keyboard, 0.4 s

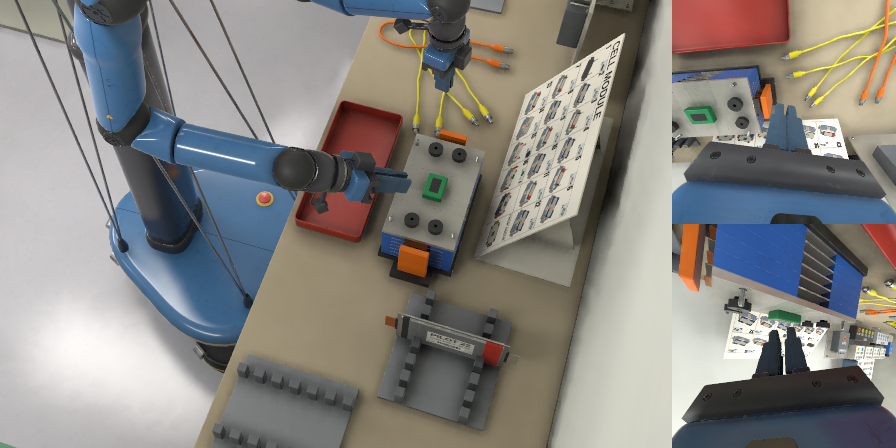R 99 1523 933, 88 46 15, -31 30 90, 11. L 187 1479 1132, 5 100 -3, 55 0 83, 4. Base. Camera 1677, -1 87 48, 100 2 0

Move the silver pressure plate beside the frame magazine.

R> a23 f17 w23 k29 e2 l15 L> r1 z3
